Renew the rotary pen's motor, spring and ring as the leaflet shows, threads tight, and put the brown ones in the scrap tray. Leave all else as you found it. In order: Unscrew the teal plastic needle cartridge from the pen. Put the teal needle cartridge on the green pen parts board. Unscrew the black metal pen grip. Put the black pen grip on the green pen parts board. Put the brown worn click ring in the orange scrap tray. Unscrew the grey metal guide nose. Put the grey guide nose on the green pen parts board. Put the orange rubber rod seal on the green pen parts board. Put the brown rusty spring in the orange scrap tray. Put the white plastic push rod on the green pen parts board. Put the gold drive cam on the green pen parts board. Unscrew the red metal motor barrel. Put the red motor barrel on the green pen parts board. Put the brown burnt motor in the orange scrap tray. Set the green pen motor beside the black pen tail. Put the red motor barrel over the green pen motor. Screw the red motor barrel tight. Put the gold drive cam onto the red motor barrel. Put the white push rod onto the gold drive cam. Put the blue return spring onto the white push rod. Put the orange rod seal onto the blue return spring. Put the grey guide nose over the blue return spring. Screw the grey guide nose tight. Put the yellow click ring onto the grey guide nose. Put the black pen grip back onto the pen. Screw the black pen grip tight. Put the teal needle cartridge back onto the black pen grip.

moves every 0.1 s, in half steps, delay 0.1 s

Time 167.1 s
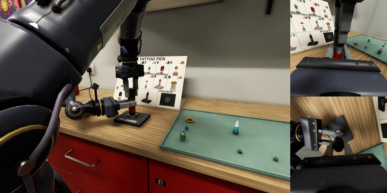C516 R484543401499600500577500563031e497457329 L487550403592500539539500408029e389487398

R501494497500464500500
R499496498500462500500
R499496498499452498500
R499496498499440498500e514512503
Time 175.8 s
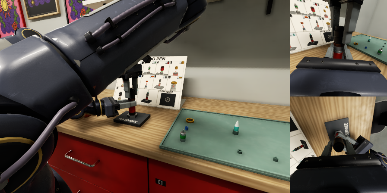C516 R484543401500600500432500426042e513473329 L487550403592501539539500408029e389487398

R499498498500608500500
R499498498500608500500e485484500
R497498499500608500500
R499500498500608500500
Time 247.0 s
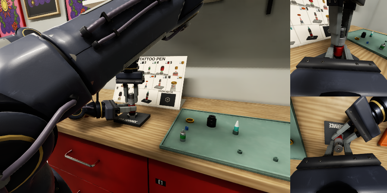C516 R483549401500600500402500518029e513474330 L486555403592509539539500408029e390487398

hold
hold
R498496501
R498494501
R498490501
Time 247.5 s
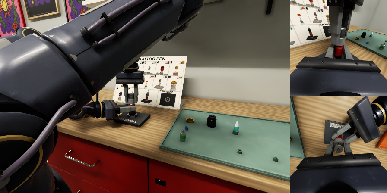C516 R483549402500600500401500517029e513474331 L486555403592509539539500408029e390487398

R499488498
R499484498
R497480499
R497478499
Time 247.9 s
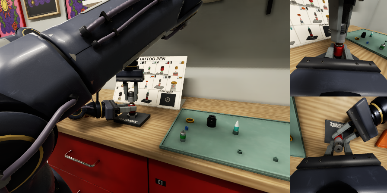C516 R483546402500600500401500517029e512473330 L486555403592509539539500408029e390487398

R497478499e500500500
R499478498
R499478498
R497478499
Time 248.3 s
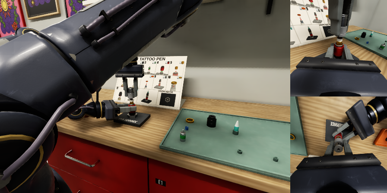C516 R483542402500600500401500517029e512472329 L486555403592509539539500408029e390487398

R497478499
R499478498
R499478498
R499482498
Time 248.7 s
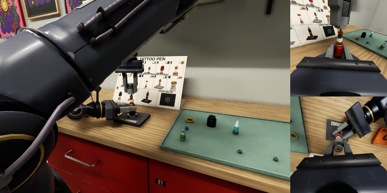C516 R483537402500600500401500517029e511470329 L486555403592509539539500408029e390487398

R500486500
hold
R499498498
hold
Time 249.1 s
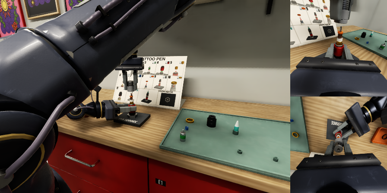C516 R483536402500600500401500517029e511470329 L486555403592509539539500408029e390487398

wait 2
R506488493
R514480487500498500500
R530478479
R548484469500498500500e522494465
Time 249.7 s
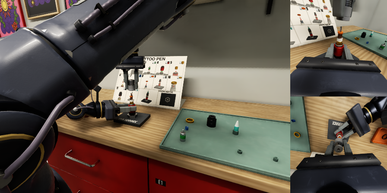C516 R486534400500600500401500516029e512468325 L486555403592509539539500408029e390487398

R566492461500498500500
R576500455
R583506450499498498500e532498443
R580512449
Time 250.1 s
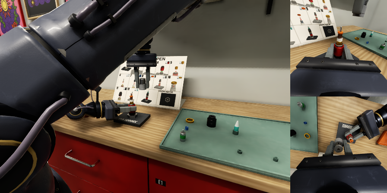C516 R501533392500600500401500515029e519466314 L486555403592509539539500408029e390487398

R580516447500498500500
R581518446500498500500
R578520448500496500500
R575522451e523510456
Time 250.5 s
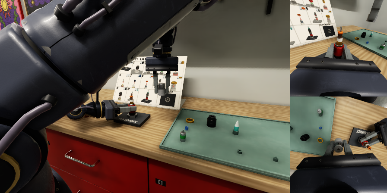C516 R518536381500600500401500513029e523466302 L486555403592509539539500408029e390487398

R575526451
R577530450499498498500
R576534453
R573538456500498500500e520524470
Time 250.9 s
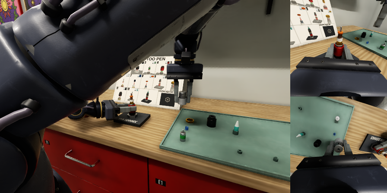C516 R535543371500600500401500511029e527468293 L486555403592509539539500408029e390487398

R571544457500498500500
R565548459
R551552467499498498500
R536550478
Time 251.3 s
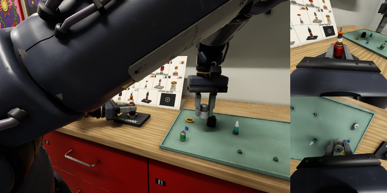C516 R550553362500600500400500510029e531474289 L486555403592510539539500408029e390487398

R519542488502498499500e516530496
R508530492
R501514497500498500500
hold
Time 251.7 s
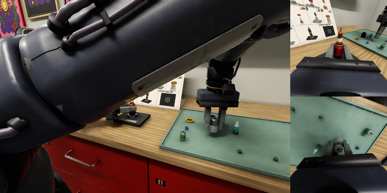C516 R554562360500600500400500508029e534478288 L486555403592510539539500408029e390487398

R497498499
hold
R497498499
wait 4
R496496500
hold
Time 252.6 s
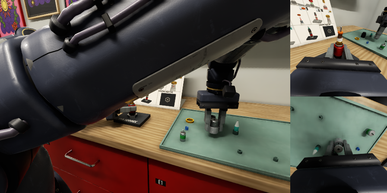C516 R554562360500600500400500508029e534478288 L486555403592510539539500408029e390487398

hold
hold
R498502501
R498506501
R496512500
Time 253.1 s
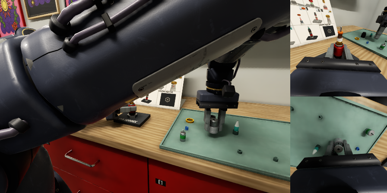C516 R554562360500600500400500508029e534479288 L486555403592510539539500408029e390487398

R496514500
R496516500
R497516499
R497512499
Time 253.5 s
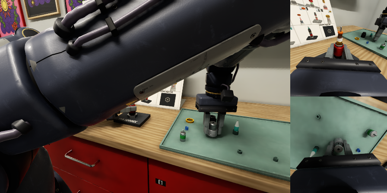C516 R554566360500600500400500508029e534480289 L486555403592510539539500408029e390487398

R497506499
R497502499
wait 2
R497502499500500500515
hold
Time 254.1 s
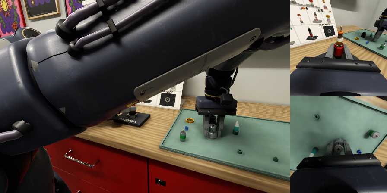C516 R554567360500600500400500508029e535481289 L486555403592509539539500408029e390487398

hold
hold
hold
hold
R497484499
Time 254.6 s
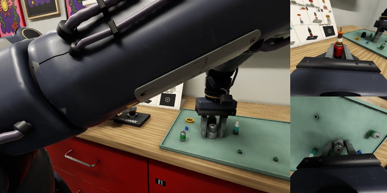C516 R554568360500600500400500508044e535481289 L486555403592510539539500408029e390487398

R497464499
R497448499
R499446498e492482492
R499456498
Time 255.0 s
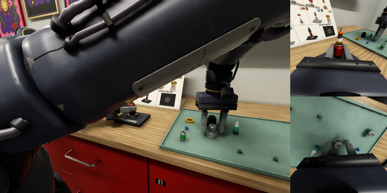C516 R554560360500600500400500508044e533477288 L486555403592510539539500408029e390487398

R497478499
hold
hold
hold
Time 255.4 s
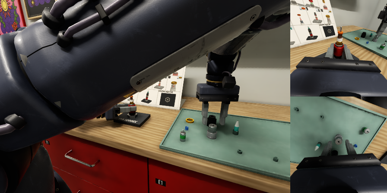C516 R554556360500600500400500508044e532476288 L486555403592510539539500408029e390487398

R496486500500506500503
R493472503500510500496
R481462510500512500500
R464458517500512500495
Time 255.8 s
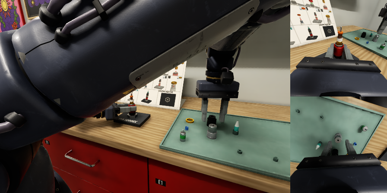C516 R552552361500600500401500514047e531473288 L486555403592510539539500408029e390487398

R446454527500514500500
R433450537500514500496
R424456541500512500500e484482529
R421460544500512500500
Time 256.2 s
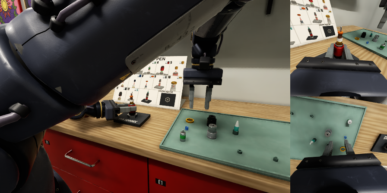C516 R539542369500600500403500524038e527468293 L486555403592509539539500408029e390487398

R421464544500512500500
R417464546500512500496
R419468545500512500500e483494542
R419472545500514500500
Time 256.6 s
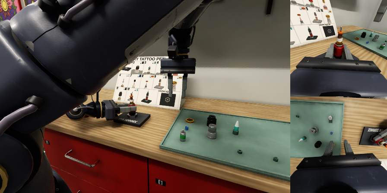C516 R522535378500600499405500532034e523464301 L486555403592509539539500408029e390487398

R418480548500514500500
R416482548500512500497
R416486548503512501500e480506556
R419488545503512501500
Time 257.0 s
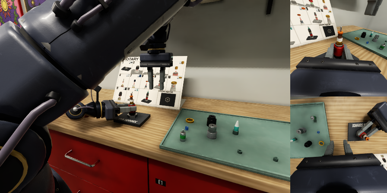C516 R505531389500600500409500542031e518464312 L486555403592509539539500408029e390487398

R415492546500512500500
R417496546500514500497
R429504538500514500507
R443510530502512499500e479516543
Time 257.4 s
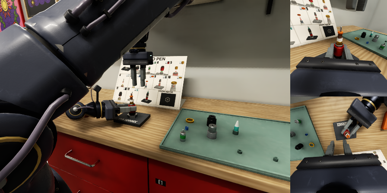C516 R489531398500600499414500550028e511465324 L486555403592509539539500408029e390487398

R463518520502512499500
R479522511501512502500
R491520504
R497518499500502500503
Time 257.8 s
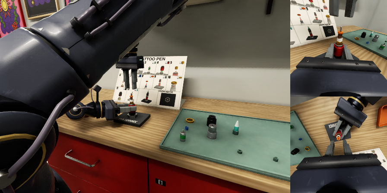C516 R483535402500600500418500557028e509468328 L486555403592509539539500408029e390487398

R499524498
R499528498502500499495
R498526496
R498518496
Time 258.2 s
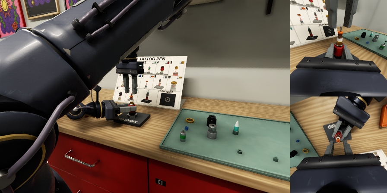C516 R483541402500600500418500557031e510469329 L486555403592509539539500408029e390487398

R499510498500500500505
hold
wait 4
R499500498
R501502497
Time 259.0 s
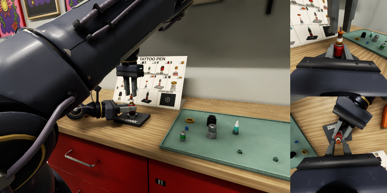C516 R483542402500600500418500557026e510470329 L486555403592509539539500408029e390487398

R501504497
R499504498
hold
hold
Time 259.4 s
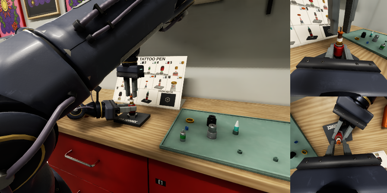C516 R484543402500600500418500557026e511470329 L486555403592509539539500408029e390487398

R498498496500500500497
hold
R499498498
hold
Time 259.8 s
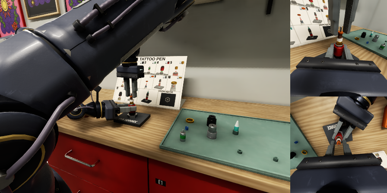C516 R484543401500600500418500557023e511470329 L486555403592509539539500408029e390487398

R499498498500500500497
hold
R499498498500500500497
hold
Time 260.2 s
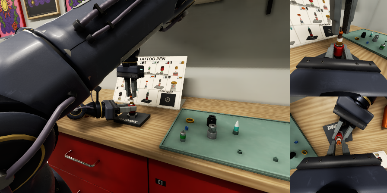C516 R484543401500600500418500557017e511470329 L486555403592509539539500408029e390487398

R497498499500500500497
hold
R499500498500500500497
R499500498
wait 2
